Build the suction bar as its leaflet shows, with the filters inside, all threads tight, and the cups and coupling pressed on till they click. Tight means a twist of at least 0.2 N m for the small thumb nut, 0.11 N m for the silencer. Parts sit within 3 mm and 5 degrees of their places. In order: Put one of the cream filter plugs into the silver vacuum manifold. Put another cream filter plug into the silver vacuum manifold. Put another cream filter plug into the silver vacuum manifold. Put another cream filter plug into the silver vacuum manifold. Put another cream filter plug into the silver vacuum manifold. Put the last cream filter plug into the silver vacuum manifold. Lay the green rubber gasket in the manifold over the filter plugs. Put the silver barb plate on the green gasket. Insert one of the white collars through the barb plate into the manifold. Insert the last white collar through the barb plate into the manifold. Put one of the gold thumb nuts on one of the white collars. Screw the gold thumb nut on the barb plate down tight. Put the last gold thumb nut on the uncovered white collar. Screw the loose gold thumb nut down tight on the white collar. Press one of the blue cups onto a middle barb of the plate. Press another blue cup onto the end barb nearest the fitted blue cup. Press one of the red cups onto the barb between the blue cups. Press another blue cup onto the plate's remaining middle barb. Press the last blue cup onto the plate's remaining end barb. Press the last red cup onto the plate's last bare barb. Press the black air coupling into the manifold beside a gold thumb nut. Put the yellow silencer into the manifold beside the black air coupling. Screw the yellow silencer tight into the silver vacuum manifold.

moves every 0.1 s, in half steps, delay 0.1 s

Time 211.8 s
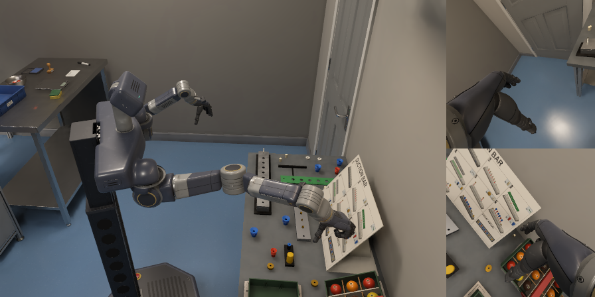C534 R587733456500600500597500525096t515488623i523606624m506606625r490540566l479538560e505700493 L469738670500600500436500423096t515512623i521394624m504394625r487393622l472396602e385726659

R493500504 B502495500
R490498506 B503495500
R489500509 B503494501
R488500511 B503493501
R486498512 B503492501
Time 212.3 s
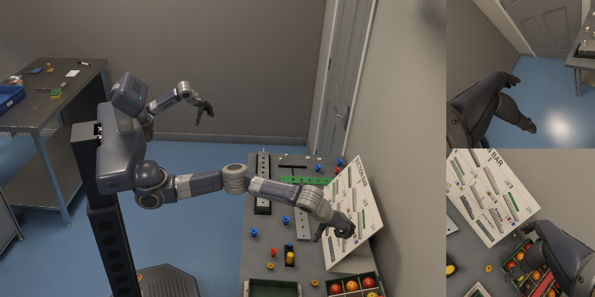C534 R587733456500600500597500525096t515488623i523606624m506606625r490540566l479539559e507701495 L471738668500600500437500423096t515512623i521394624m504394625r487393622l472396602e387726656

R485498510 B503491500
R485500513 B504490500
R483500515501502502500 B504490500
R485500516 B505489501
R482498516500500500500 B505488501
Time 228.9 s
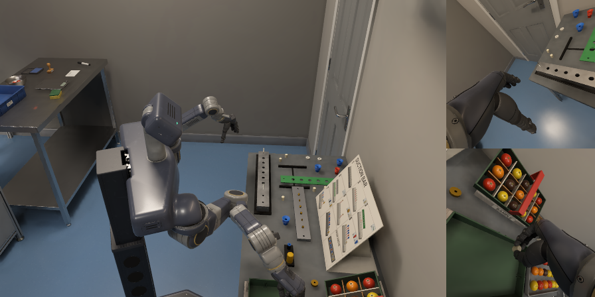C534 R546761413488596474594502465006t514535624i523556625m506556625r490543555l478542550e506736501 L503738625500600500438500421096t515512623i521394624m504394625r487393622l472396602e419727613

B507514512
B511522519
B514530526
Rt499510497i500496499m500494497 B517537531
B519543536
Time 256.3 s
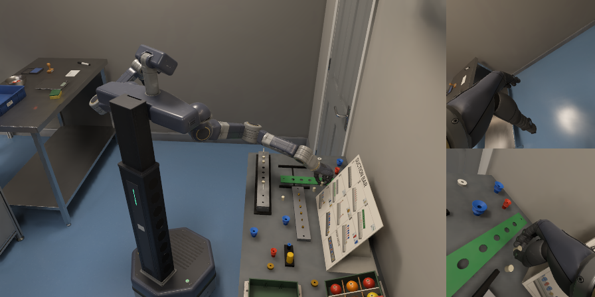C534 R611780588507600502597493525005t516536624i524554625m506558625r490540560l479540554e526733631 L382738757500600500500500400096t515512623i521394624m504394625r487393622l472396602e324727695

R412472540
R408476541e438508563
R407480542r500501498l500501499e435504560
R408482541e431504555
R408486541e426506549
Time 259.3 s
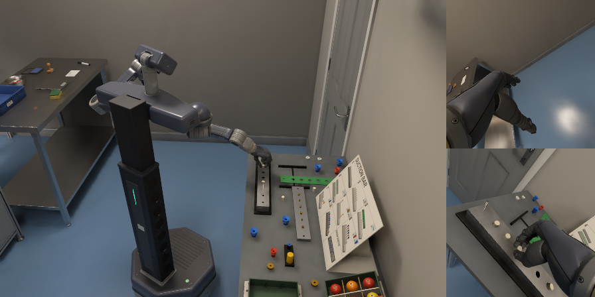C534 R546779619512599500597489522005t515536624i524553625m506558625r490543556l478542551e456741657 L382738757500600500500500400096t515512623i521394624m504394625r487393622l472396602e324727695

hold
hold
Rt499505499i499498500m500497499
Rt499500500i500499500m500499500
Rt500498500i500501500m500501500
Rt500497500i500503500m500503500
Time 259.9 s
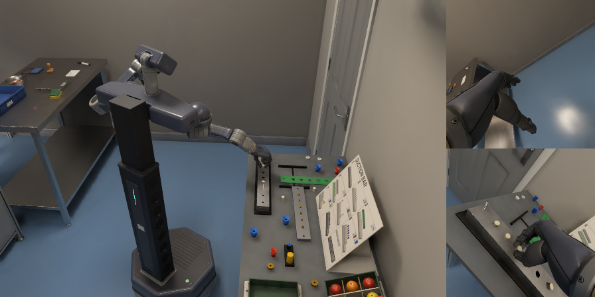C534 R546779619512599499597489522007t515535624i524554625m506559626r490543556l478542551e456741657 L382738757500600500500500400096t515512623i521394624m504394625r487393622l472396602e324727695

Rt500496500i500504500m500504500
Rt500491500i501512499m500508499r500499502l500499501
Rt500488501i500511500m500508500r500496504l501497503
Rt500487501m500505500r500499505l501498505
Rt500489501r500499503l501499503
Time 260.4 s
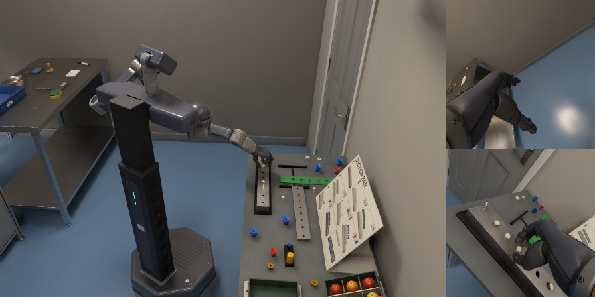C534 R546779619512599499597489522026t515527624i524567625m506568625r490540559l479539554e457741657 L382738757500600500500500400096t515512623i521394624m504394625r487393622l472396602e324727695

Rt500490501i500501500r499501505l500500502
R500494497l500501503
R502476496
R509460492t500503500r500500502l500500503e529482515
R519454486t500507500
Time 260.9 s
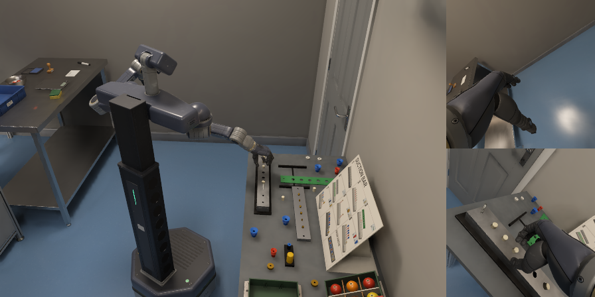C534 R546774619512599499597489522035t515518624i524568625m506568625r490541565l478540558e460739659 L382738757500600500500500400096t515512623i521394624m504394625r487393622l472396602e324727695

R539460474501500502500t500507500
R562474459r500499501l501500501
R580488448501498502500e628496486
R589494443501498502500e629490474
R590496442501498502500e618488465
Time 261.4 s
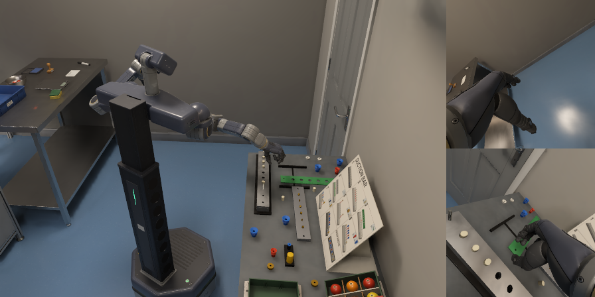C534 R564768608510600500597490523028t515525624i524568625m506568625r490540566l479539560e490737657 L382738757500600500500500400096t515512623i521394624m504394625r487393622l472396602e324727695

R589500441e605490456
R587504442501500502500e594490449
R587508442e586490446
R589512443502500499500e577488443
R589514443502498499500e571490438
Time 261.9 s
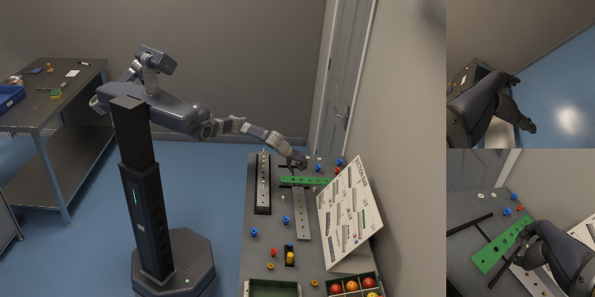C534 R588770592507600501597493524028t515525624i524568625m506568625r490540566l479539560e517734642 L382738757500600500500500400096t515512623i521394624m504394625r487393622l472396602e324727695

R583518449e559492437
R572526455500500500500e546496443
R553534467
R528540483
R509534495
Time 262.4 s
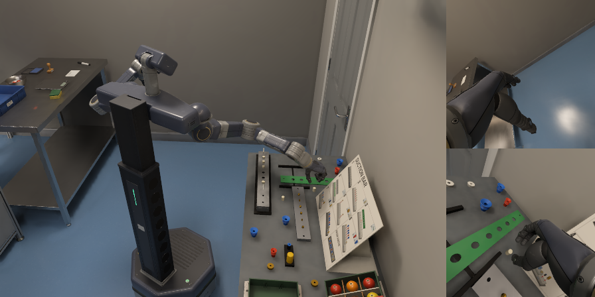C534 R605778582506600502597494525028t515525624i524568625m506568625r490540566l479539560e528734628 L382738757500600500500500400096t515512623i521394624m504394625r487393622l472396602e324727695

R500518500
hold
hold
hold
R500518500
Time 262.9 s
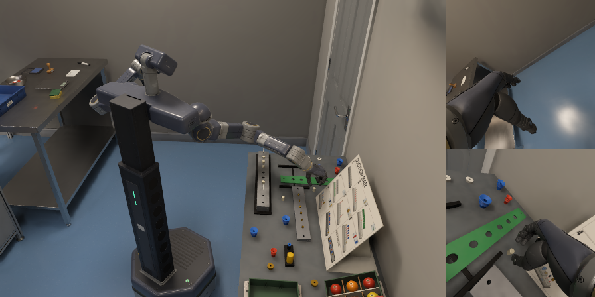C534 R605780582507600501597493525028t515525624i524568625m506568625r490540566l479539560e527735628 L382738757500600500500500400096t515512623i521394624m504394625r487393622l472396602e324727695

R498534501
R497534500
R499526498502500499500
R499516498e500500500
hold
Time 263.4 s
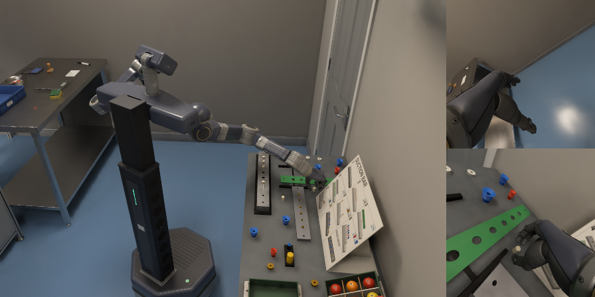C534 R605788582507600502597493525028t515525624i524568625m506568625r490540566l479539560e526738628 L382738757500600500500500400096t515512623i521394624m504394625r487393622l472396602e324727695

hold
hold
Rt500505500i500496500m500495500
hold
Rt500505500i500496500m500495500
Rt500505500i500495500m500495500
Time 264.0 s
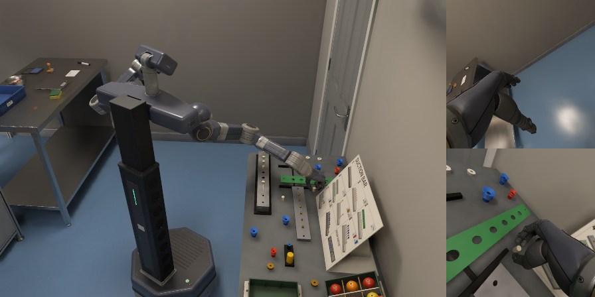C534 R605788582507600502597492525019t515530624i524564625m506563625r490540566l479539560e526738628 L382738757500600500500500400096t515512623i521394624m504394625r487393622l472396602e324727695

Rm500495500
Rt499505500i500495500m500494500
Rt499505500i500495500m500494500
Rt500505500i500495500m500494500
Rt500500499i500495500m500500499
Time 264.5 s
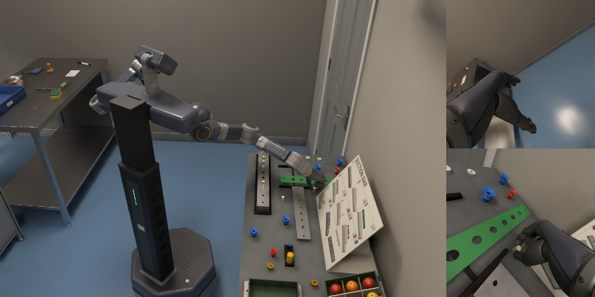C534 R605788582507600502597492525008t515534625i524557626m506556626r490540566l479539560e526738628 L382738757500600500500500400096t515512623i521394624m504394625r487393622l472396602e324727695

Rt500504498i499499499m500497498
Rt501509497i499498498m500496497r500500498l500500498
Rt501511497m500495498r500500497
R496492501i499497499l501500497
R490478504500502500500i499496499r500500497
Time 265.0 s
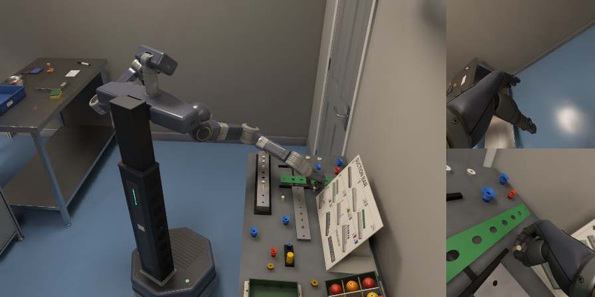C534 R605787582507600502597492525006t515536624i524557625m507556625r490540564l479539558e526738628 L382738757500600500500500400096t515512623i521394624m504394625r487393622l472396602e324727695

R480468507500506500500t500508498r500500497l501501497
R465466512500510500500
R448468522500514500500r500500497l500500498
R429468531501518502500t500509497l500500498e446496563
R416472534501520502500t500511497m499494498r500501497l500500498e433496569
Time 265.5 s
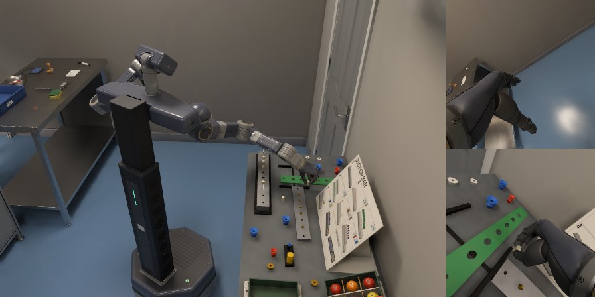C534 R593778588508600501599492514006t515536624i524557625m507556625r490540560l479540554e518737639 L382738757500600500500500400096t515512623i521394624m504394625r487393622l472396602e324727695

R410474537500522500500t501512496i499495498l500501498e420498570
R408478538501524502500m499493497r500501498l500501498e411498568
R408482538501524502500r500501498e403492562
R407486537500524503500l500501499e392490555
R405488538500524503500r500501499e381486549
